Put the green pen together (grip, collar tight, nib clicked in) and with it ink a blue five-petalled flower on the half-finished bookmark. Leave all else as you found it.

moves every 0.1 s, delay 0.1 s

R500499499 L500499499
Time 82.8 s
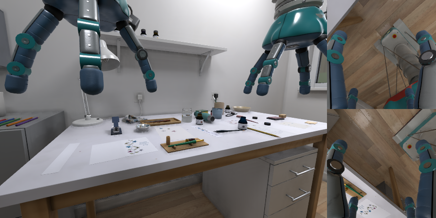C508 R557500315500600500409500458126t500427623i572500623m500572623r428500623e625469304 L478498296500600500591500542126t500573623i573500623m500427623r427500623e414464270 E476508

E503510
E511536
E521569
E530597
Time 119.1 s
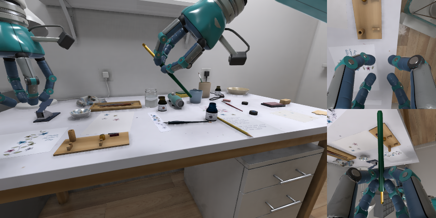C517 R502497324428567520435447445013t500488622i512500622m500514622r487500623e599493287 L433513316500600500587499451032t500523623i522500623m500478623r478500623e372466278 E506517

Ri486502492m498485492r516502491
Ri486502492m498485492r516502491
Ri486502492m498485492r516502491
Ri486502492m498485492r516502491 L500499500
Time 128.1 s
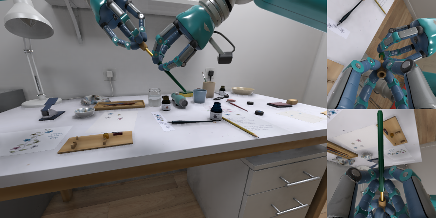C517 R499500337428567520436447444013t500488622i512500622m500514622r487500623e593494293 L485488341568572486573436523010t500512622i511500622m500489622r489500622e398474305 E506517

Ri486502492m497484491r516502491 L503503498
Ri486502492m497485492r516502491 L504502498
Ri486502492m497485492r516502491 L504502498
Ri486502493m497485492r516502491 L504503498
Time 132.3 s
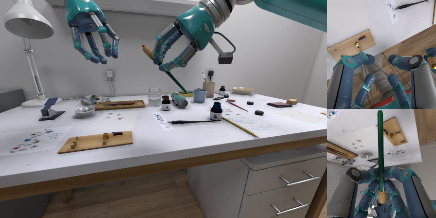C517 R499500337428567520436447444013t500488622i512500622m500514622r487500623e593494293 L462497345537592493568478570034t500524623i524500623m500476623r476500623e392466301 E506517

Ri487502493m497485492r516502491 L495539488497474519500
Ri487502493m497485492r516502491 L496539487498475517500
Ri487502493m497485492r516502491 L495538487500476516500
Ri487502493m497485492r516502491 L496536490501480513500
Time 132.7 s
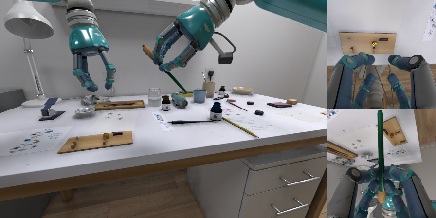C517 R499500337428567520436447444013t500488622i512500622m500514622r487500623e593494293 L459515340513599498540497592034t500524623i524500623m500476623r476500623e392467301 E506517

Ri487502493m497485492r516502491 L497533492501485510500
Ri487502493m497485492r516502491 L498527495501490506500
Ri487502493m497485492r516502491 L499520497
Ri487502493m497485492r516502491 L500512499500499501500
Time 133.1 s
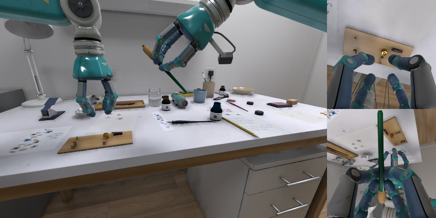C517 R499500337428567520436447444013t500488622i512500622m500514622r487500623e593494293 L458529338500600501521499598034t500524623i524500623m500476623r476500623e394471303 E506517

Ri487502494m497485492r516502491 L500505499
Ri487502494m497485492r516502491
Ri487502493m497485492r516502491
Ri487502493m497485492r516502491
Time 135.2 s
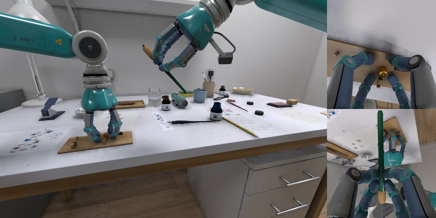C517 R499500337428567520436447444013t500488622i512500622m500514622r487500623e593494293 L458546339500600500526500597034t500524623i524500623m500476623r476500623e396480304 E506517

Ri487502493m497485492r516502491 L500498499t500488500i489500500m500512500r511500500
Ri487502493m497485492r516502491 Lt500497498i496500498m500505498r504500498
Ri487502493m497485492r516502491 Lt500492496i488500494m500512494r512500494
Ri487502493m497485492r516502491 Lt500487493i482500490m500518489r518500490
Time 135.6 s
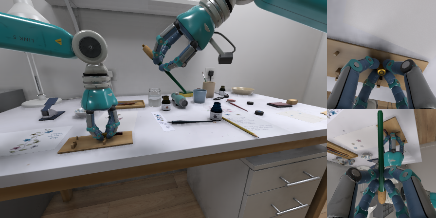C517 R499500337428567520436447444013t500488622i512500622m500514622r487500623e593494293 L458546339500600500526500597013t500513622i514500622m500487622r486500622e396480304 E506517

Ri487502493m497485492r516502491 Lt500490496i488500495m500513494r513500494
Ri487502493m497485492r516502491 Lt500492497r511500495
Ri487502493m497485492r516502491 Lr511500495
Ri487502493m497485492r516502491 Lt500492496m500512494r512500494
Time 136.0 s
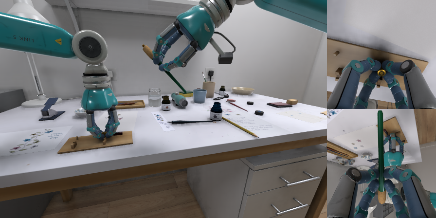C517 R499500337428567520436447444013t500488622i512500622m500514622r487500623e593494293 L458546339500600500526500597008t500511622i511500621m500489622r489500621e396480304 E506517

Ri487502493m497485492r516502491 Lt500491495i489500495
Ri487502493m497485492r516502491 L500491499i489500494m500513493r513500493
Ri487502493m497485492r516502491 L500478499500499499500i488500494e498487499
Ri487502493m497485492r516502491 L501466501499492497500i488500493m500514493e496482498
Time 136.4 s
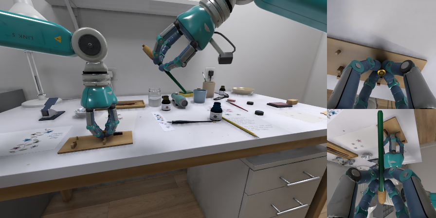C517 R499500337428567520436447444013t500488622i512500622m500514622r487500623e593494293 L459543338500600500526500597008t500510622i511500621m500489622r489500622e396480304 E506517

Ri487502493m497485492r516502491 L502457503498481493500t500490495r514500493e493482496
Ri487502493m497485492r516502491 L504456505496472490500t500490494i487500492m500514492r514500492e492485495
Ri487502493m497485492r516502491 L505458506494468489500m500515492e493487495
Ri487502493m497486492r516502491 L506463505492468490500m500515491r515500491e495489496
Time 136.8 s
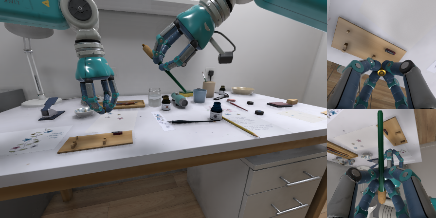C517 R499500337428567520436447444013t500488622i512500622m500514622r487500623e593494293 L460526340512599498495503600008t500510622i510500621m500489622r489500622e393472302 E506517

Ri487502493m497486492r516502491 L505467505490468490500t500489494i487500492
Ri487502493m497486492r516502491 L505468505489469490500
Ri487502493m497485492r516502491 L505468505488469491500
Ri487502493m497485492r516502491 L505470505487469491500
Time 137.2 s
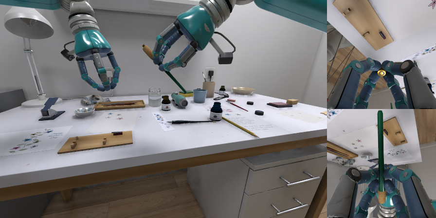C517 R499500337428567520436447444013t500488622i512500622m500514622r487500623e593494293 L463512343529595493452521585008t500510622i510500621m500489622r489500622e392468301 E506517

Ri487502493m497485492r516502491 L504471505485470491500
Ri487502493m497485492r516502491 L504470505484471492500
Ri487502493m497485492r516502491 L506469504483471492500
Ri487502493m497485492r516502491 L508469503481472492500
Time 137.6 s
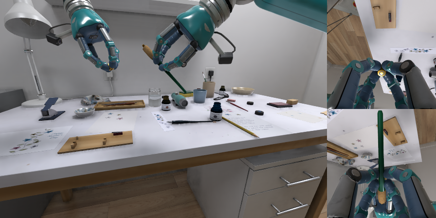C517 R499500337428567520436447444013t500488622i512500622m500514622r487500623e593494293 L465499345545588489425544549008t500510622i510500621m500489622r489500622e391465300 E506517

Ri487502493m497485492r516502491 L511469501480473493500
Ri487502493m497485492r516502491 L515470499481475494500
Ri487502493m497485492r516502491 L519473495482478494500
Ri487502493m497485492r516502491 L521478493483482495500
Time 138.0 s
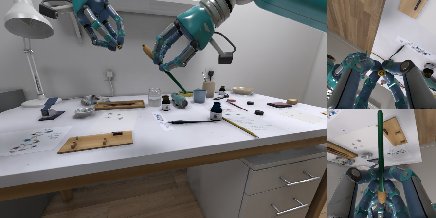C517 R499500337428567520436447444013t500488622i512500622m500514622r487500623e593494293 L471486345560579486420561503008t500510622i510500621m500489622r489500622e393462300 E506517

Ri487502493m497485492r516502491 L522485493486485496500
Ri487502493m497485492r516502491 L521494494490490497500
Ri487502493m497485493r516502491 L516504494
Ri487502493m497485493r516502491 L510507496
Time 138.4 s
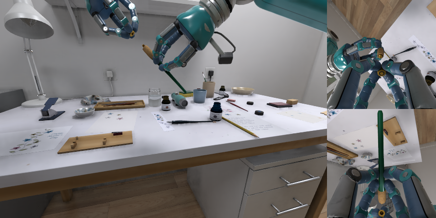C517 R499500337428567520436447444013t500488622i512500622m500514622r487500623e593494293 L480482343567573483426563477008t500510622i510500621m500489622r489500622e395460302 E506517

Ri487502493m497485492r516502491
Ri487502493m497485492r516502491
Ri487502493m497485492r516502491
Ri487502493m497485492r516502491
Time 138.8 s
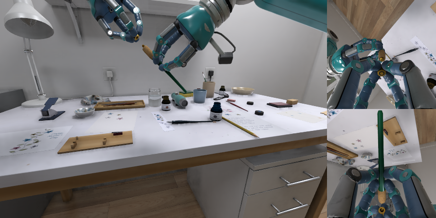C517 R499500337428567520436447444013t500488622i512500622m500514623r487500623e593494293 L482484342567572483426563477008t500510622i510500621m500489622r489500622e396461302 E506517

Ri487502493m497485492r516502491 L500499499
Ri487502493m497485492r516502491
Ri487502493m497485492r516502491 L501501498
Ri487503493m497485492r516502491 L504504497500499500500
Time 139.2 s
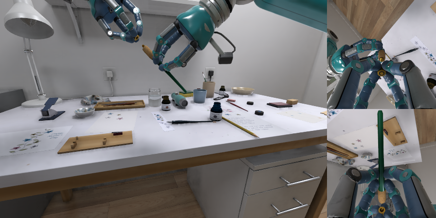C517 R499500337428567520436447444013t500488622i512500622m500514623r487500623e593494293 L482484342567572483426563477008t500510622i510500621m500489622r489500622e396461302 E506517

Ri487503493m497485492r516502491 L506506497
Ri487503493m497485492r516502491 L506506497
Ri487503493m497485492r516502491 L505504497500500499500
Ri487503493m497485492r516502491
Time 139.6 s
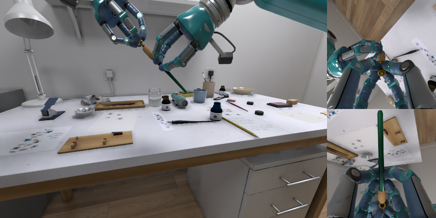C517 R499500337428567520436447444013t500488622i512500622m500514623r487500623e593494293 L485487342567572484426563477008t500510622i510500621m500489622r489500622e396462303 E506517

Ri487503493m497485492r516502491 L500499499
Ri487503493m497485492r516502491
Ri487503493m497485492r516502491
Ri487503493m497485492r516503491 L501500499
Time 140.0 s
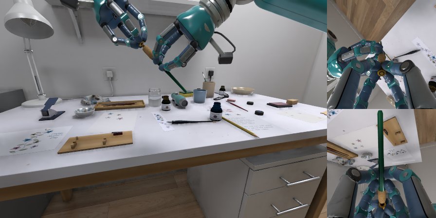C517 R499500337428567520436447444013t500488622i512500622m500514623r487500623e593494293 L485487342568572484427564477008t500510622i510500621m500489622r489500622e396462303 E506517

Ri487503493m497485491r516503491 L502501498
Ri487503493m497485491r516503491 L503502498
Ri487503493m497485492r516503491 L504503498
Ri487503493m497485492r516503491 L504503498t500488493i487499493m499515492r515499491
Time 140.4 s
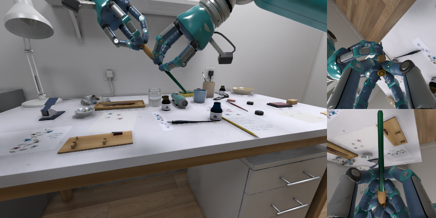C517 R499500337428567520436447444013t500488622i512500622m500514622r487500623e593494293 L486488341568572484427564477008t500510622i510500621m500489622r489500622e397463303 E506517

Ri487503493m497485492r516503491 L504502498
Ri487503493m497485492r516503491 L503502498t500488492i486499492m499516491r516499491
R499498499i487503493m497485492r516502491 L499498499i486499492m499516491r516499491
Ri487503493m497485492r516502491 Li486499492m499516491r516499491
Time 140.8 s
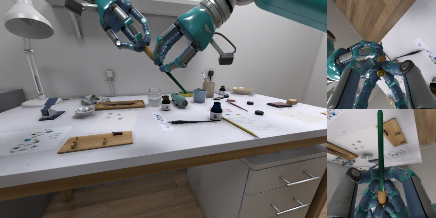C517 R500501337429567520435448445013t500488622i512500622m500514622r487500623e593494293 L487489341568572484427564476008t500510622i510500621m500489622r489500621e397463303 E506517

Ri487503493m497485492r516503491 Li486499492m499516491r516499491
Ri487503493m497485492r516503491 Li486499492m499516491r516499491
Ri487503493m497485492r516503491 Li485499492m499516491r516499491
Ri487503493m497485492r516503491 Li485499492m499516491r516499491
Ri487503493m497485492r516503491 L500499499508508498500i485499491m499516490r516499490
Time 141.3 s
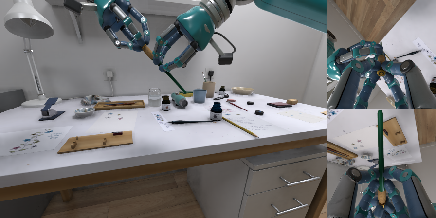C517 R499500337428567520436448444013t500488622i512500622m500514622r487500623e593494293 L486489341568572484427564477008t500510622i510500621m500489622r489500622e397463303 E506517

Ri487503493m497485492r516503491 L500499499523524494500i485499491m499517490r516499490
Ri487503493m497485492r516503491 L500498498534536491500i485499491m499516490r516499490
Ri487503493m497485492r516503491 L500499499538540491500i486499491m499516490r516499490
Ri487503493m497485492r516503491 L500498499539541490500i485499491m499516490r516499490
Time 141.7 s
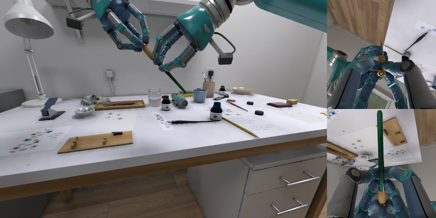C517 R499500337428567520436447444013t500488622i512500622m500514622r487500623e593494293 L486489341568572484434569528008t500510622i510500621m500489622r489500621e397466304 E506517

Ri487503493m497485492r516503491 L501498499539542490500i485499491m499516491r516499491
Ri487503493m497485492r516503491 L500499499539542490500i485499491m499516491r516499491
Ri487503493m497485492r516503491 L500499499538541490500i485499491m499516491r516499491
Ri487503493m497485492r516503491 L500499499538541490500t500488493i485499491m499516490r516499490
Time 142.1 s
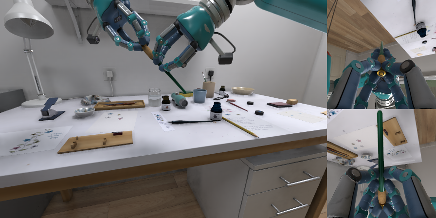C517 R499500337428567520436448444013t500488622i512500622m500514622r487500623e593494293 L486489341568572484480539590008t500510622i510500621m500489622r489500622e398472305 E506517

Ri487503493m497485492r516503491 L500498499539541490500i485498491m499516490r516498490
Ri487503493m497485492r516503491 L500498499539541490500i485498491m499516490r516498490
Ri487503493m497485492r516503491 L500499499539541490500i485498491m499516490r516498490
Ri487503493m497485492r516503491 L500499499539541490500i485498491m499516491r516498491
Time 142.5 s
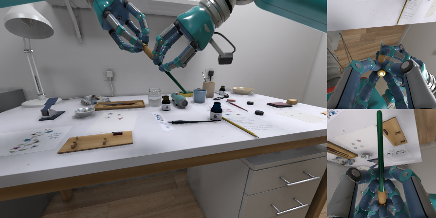C517 R499500337428567520436448444013t500488622i512500622m500514622r487500623e593494293 L486489341568572484540482590008t500510622i510500621m500489622r489500621e400477306 E506517

Ri487503493m497485492r516503491 L500499499539541490500i485498491m499516491r516498491
Ri487503493m497485492r516503491 L500498499539541490500i485498491m499516491r516498491
Ri487503493m497485492r516503491 L500498499539542491500i485498491m499516490r516498490
Ri487503493m497485492r516503491 L500498499539542491500i485498491m499517490r516498490
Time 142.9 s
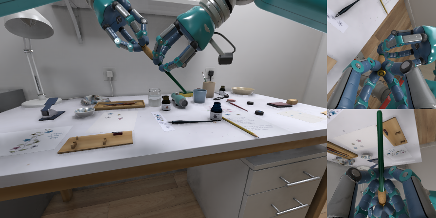C517 R499500337428567520436448444013t500488622i512500622m500514622r487500623e593494293 L486489341568572484573437528008t500510622i510500621m500489622r489500622e401481306 E506517

Ri487503493m497485492r516503491 L500498499538541490500i485498491m499517490r516498490
Ri487503493m497485492r516503491 L500499499538541490500i485498491m499517490r516498490
Ri487503493m497485492r516503491 L500498499539541490500i485498491m499517490r516498490
Ri487503493m497485492r516503491 L500498499539542490500i485498491m499517490r516498491
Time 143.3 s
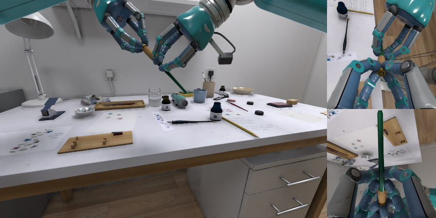C517 R499500337428567520436448444013t500488622i512500622m500514622r487500623e593494293 L486489341567572483556436448008t500510622i510500621m500489622r489500621e404485307 E506517

Ri487503493m497485492r516503491 L500498499539542490500i485498491m499517490r516498491
Ri487503493m497485492r516503491 L500499499539541490500i485498491m499517490r516498491
Ri487503493m497485492r516503491 L500499499539541490500i485498491m499517490r516498490
Ri487503493m497485492r516503491 L500498499539541490500i485498491m499517490r516498490
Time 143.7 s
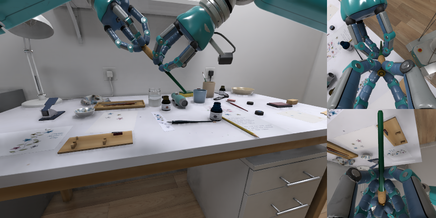C517 R499500337428567520436448444013t500488622i512500622m500514622r487500623e593494293 L487489341567572484500478403008t500510622i510500621m500489622r489500622e406488308 E506517

Ri487503493m497485492r516503491 L500498499539541490500i485498491m499517490r516498490
Rt499508496i487503493m497484492r516503491 L500498499532534492500i485498491m499517490r516498490
Ri487503493m497485492r516503491 L500498499516518496500i485498491m499517490r516498491
Ri487503493m497485492r516503491 Li485498491m498517490r516498491
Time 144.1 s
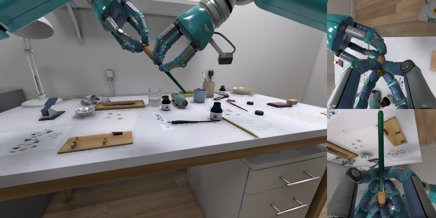C517 R499500337428567520436447444013t500488622i512500622m500514622r487500623e593494293 L487489341568572484451528417008t500510622i510500621m500489622r489500621e407490308 E506517

Ri487503492m497484491r516503491 Li485498491m498517490r516498491
Ri487503492m498484491r516503491 L499498499501500500500i485498491m498517490r516498490
Ri487503493m497485492r516503491 Li485498491m498517490r516498490
Ri487503493m497485492r516503491 Li485498491m498517490r516498490
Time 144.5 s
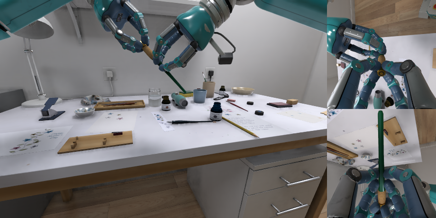C517 R499500337428567520436447444013t500488622i512500622m500514622r487500623e593494293 L487489341567572484450529419008t500510622i510500621m500489622r489500622e408490308 E506517

Ri487503493m497485491r516503491 Lt500493496i491499495m499510495r509499495
Ri487503493m497485491r516503491 Lt500499500i499500500m500501500r501500500
Ri487503493m497485491r516503491 Lt500501500i501500500m500499500r499500500
Ri487503493m497485492r516503491 Lt500503500i502500500m500497500r498500500
Ri487503493m497485492r516503491 Lt500503499i503500499m500497499r497500499
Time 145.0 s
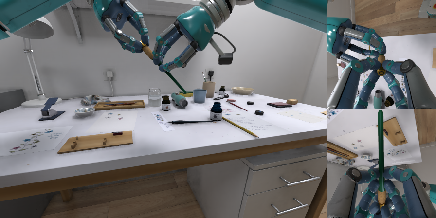C517 R499500337428567520436447444013t500488622i512500622m500514622r487500623e593494293 L486489341567572484450529418011t500512622i512500622m500487623r487500622e407490308 E506517

Ri487503493m497485492r516503491 L500499499
Ri487503493m497485492r516503491
Ri487503493m497485492r516503491 Lt500502501i502500501m500498501r499500501
Ri487503493m497485492r516503491 L500499499492492502500t500502501i502500501m500498501r498500501
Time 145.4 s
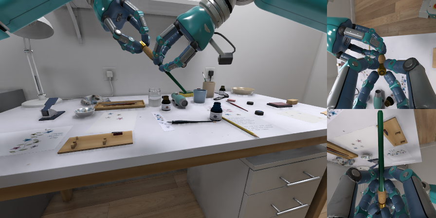C517 R499500337428567520436447444013t500488622i512500622m500514622r487500623e593494293 L486489341567572484450529418016t500514622i514500621m500485622r485500621e407490308 E506517

Ri487503493m497485492r516503491 L500499499477476506500t500503501i503500501m500498501r498500501
Ri487503493m497485492r516503491 L500498499466464509500i502500502r498500501
Ri487503493m497485492r516503491 L500498499462459510500i502500501
Ri487503493m497485492r516503491 L500498499462458510500
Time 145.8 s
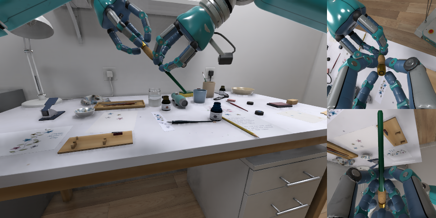C517 R499500337428567520436447444013t500488622i512500622m500514622r487500623e593494293 L486489341567572484484492402020t500517623i517500623m500483623r483500623e407489308 E506517

Ri487503493m497485492r516503491 L500498498462458509500
Ri487503493m497485492r516503491 L500499498462458509500
Ri487503493m497485492r516503491 L500499499461458510500
Ri487503493m497485492r516503491 L500498500461459510500
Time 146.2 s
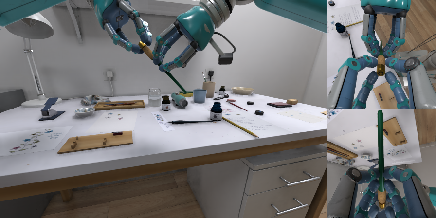C517 R499500337428567520436448444013t500488622i512500622m500514622r487500623e593494293 L486489341567572484545443431021t500517623i517500623m500483623r483500623e404486307 E506517

Ri487503493m497485492r516503491 L500498499461459510500
Ri487503493m497485492r516503491 L500499499461458510500
Ri487503493m497485492r516503491 L500499499462458510500
Ri487503493m497485492r516503491 L500498499462458510500
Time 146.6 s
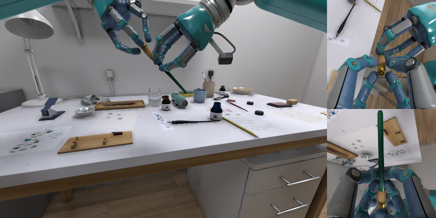C517 R499500337428567520436447444013t500488622i512500622m500514622r487500623e593494293 L486489341567572483574433508021t500517623i517500623m500483623r483500623e403482307 E506517

Ri487503493m497485492r516503491 L500498498461458509500
Ri487503493m498485492r516503491 L500499499461458509500
Ri487503493m498485492r516503491 L500499499461458510500
Ri487503493m498485492r516503491 L500498499462458510500
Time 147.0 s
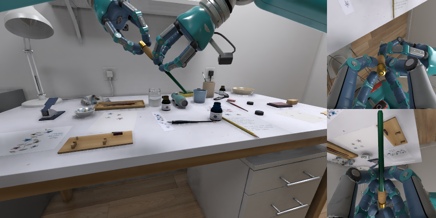C517 R499500337428567520436447444013t500488622i512500622m500514622r487500623e593494293 L487489341568572484552469580021t500517623i517500623m500483623r483500623e401479306 E506517

Ri487503493m498485492r516503491 L500499498462459510500
Rt499509495i487503493m498485492r516503491 L499498499461459510500
Ri487503493m498485492r516503491 L500499500461458510500
Ri487503493m498485492r516503491 L500498499461458510500
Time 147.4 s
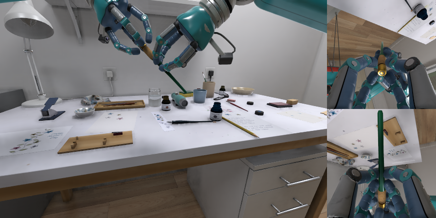C517 R499500337428567520436447444013t500488622i512500622m500514622r487500623e593494293 L487489341568572484494527596021t500517623i517500623m500483623r483500623e399474305 E506517

Ri487503493m498485492r516503491 L499499498461458510500
Ri487503493m498485492r516503491 L500498499461459510500
Ri487503493m498485492r516503491 L500499499461459510500
Ri487503494m498485492r516503491 L500498499462458510500
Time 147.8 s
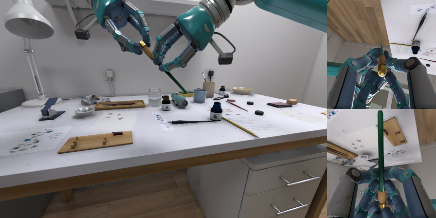C517 R499500337428567520436447444013t500488622i512500622m500514622r487500623e593494293 L487489341568572484441566546021t500517623i517500623m500483623r483500623e398469304 E506517

Ri487503494m498485492r516503491 L500499499462458510500
Ri487503493m498485492r516503491 L500499499469466508500t500496500i496500500m500504500r505500500
Ri487503493m498485492r516503491 L500498499483482504500
Ri487503493m498485492r516503491 L500498499t500496500i496500500m500504500r505500500
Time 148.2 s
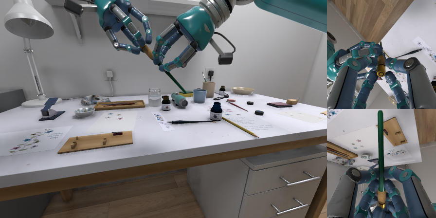C517 R499500337428567520436447444013t500488622i512500623m500514622r487500623e593494293 L487489341568572485427563475018t500516623i516500623m500484623r484500623e397464303 E506517

Ri487503493m498485492r516503491 Lt500496500i495500500m500504500r504500500
Ri487503493m498485492r516503491 Lt500497499i495500498m500505498r506500498
Ri487503493m498485492r516503491 Lt500493496i489500494m500511494r512500493
Ri487503493m498485492r516503491 Lt500492495i488500493m500513493r514500492
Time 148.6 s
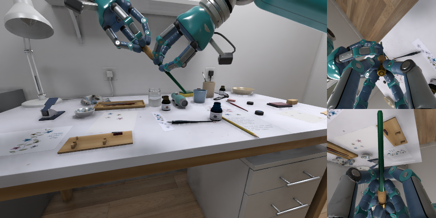C517 R499500337428567520436448444013t500488622i512500622m500514622r487500623e593494293 L487489341568572484427563473011t500512623i512500623m500488623r488500623e397463303 E506517

Ri487503493m498485492r516503491 Lr512500493
Ri487503493m498485492r516503491 Lm500511494
Ri487503493m498485492r516503491
Ri487503493m498485492r516503491
Ri487503493m498485492r516503491 Lt500494497
Ri487503493m498485492r516503491
